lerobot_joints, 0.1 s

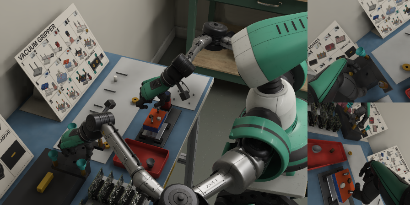R joints 97 29 -75 121 56 -92 48, 456 11 118, 12 -21 -97, 83 55 -1, 10, tips 17 29 107, 17 65 108, 7 43 74, -10 41 66, -21 39 59. L joints 109 68 -88 103 74 -68 38, 587 304 121, -1 -1 -100, -100 -1 1, 50, tips 15 -13 124, 24 -78 125, 6 -78 126, -10 -42 56, -22 -41 51. Torso joints 190. Base. Camera 28 1088 1169, 27 -70 -66, -93 -37 0
{"right_j1.pos": 96.6, "right_j2.pos": 29.2, "right_j3.pos": -74.7, "right_j4.pos": 121.4, "right_j5.pos": 56.1, "right_j6.pos": -92.1, "right_j7.pos": 48.5, "right_grip.pos": 10, "right_thumb_x.pos": 17.3, "right_thumb_y.pos": 29.2, "right_thumb_z.pos": 106.9, "right_index_x.pos": 17.4, "right_index_y.pos": 65.2, "right_index_z.pos": 108.1, "right_middle_x.pos": 6.6, "right_middle_y.pos": 43.0, "right_middle_z.pos": 73.6, "right_ring_x.pos": -9.8, "right_ring_y.pos": 40.5, "right_ring_z.pos": 65.7, "right_little_x.pos": -21.5, "right_little_y.pos": 38.8, "right_little_z.pos": 59.5, "left_j1.pos": 108.8, "left_j2.pos": 68.1, "left_j3.pos": -88.1, "left_j4.pos": 102.5, "left_j5.pos": 73.6, "left_j6.pos": -68.3, "left_j7.pos": 38.2, "left_grip.pos": 52, "left_thumb_x.pos": 15.4, "left_thumb_y.pos": -13.1, "left_thumb_z.pos": 124.4, "left_index_x.pos": 24.0, "left_index_y.pos": -78.3, "left_index_z.pos": 125.3, "left_middle_x.pos": 6.0, "left_middle_y.pos": -78.3, "left_middle_z.pos": 125.6, "left_ring_x.pos": -10.3, "left_ring_y.pos": -42.0, "left_ring_z.pos": 56.0, "left_little_x.pos": -21.8, "left_little_y.pos": -41.5, "left_little_z.pos": 51.0, "t1.pos": 189.6, "forward.pos": 0.0, "left.pos": 0.0, "turn_left.pos": 0.0}

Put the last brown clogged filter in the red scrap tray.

{"right_j1.pos": 96.0, "right_j2.pos": 29.4, "right_j3.pos": -75.3, "right_j4.pos": 121.6, "right_j5.pos": 55.1, "right_j6.pos": -91.5, "right_j7.pos": 48.7, "right_grip.pos": 10, "right_thumb_x.pos": 17.3, "right_thumb_y.pos": 29.4, "right_thumb_z.pos": 106.8, "right_index_x.pos": 17.2, "right_index_y.pos": 64.9, "right_index_z.pos": 107.9, "right_middle_x.pos": 6.6, "right_middle_y.pos": 43.1, "right_middle_z.pos": 73.8, "right_ring_x.pos": -9.8, "right_ring_y.pos": 40.5, "right_ring_z.pos": 65.7, "right_little_x.pos": -21.5, "right_little_y.pos": 38.9, "right_little_z.pos": 59.6, "left_j1.pos": 108.9, "left_j2.pos": 68.1, "left_j3.pos": -88.0, "left_j4.pos": 102.5, "left_j5.pos": 73.7, "left_j6.pos": -68.4, "left_j7.pos": 38.2, "left_grip.pos": 37, "left_thumb_x.pos": 17.4, "left_thumb_y.pos": -43.8, "left_thumb_z.pos": 117.9, "left_index_x.pos": 22.6, "left_index_y.pos": -63.7, "left_index_z.pos": 122.7, "left_middle_x.pos": 6.0, "left_middle_y.pos": -61.7, "left_middle_z.pos": 120.5, "left_ring_x.pos": -10.5, "left_ring_y.pos": -42.3, "left_ring_z.pos": 55.7, "left_little_x.pos": -21.4, "left_little_y.pos": -41.5, "left_little_z.pos": 51.0, "t1.pos": 189.7, "forward.pos": 0.0, "left.pos": 0.1, "turn_left.pos": 0.0}
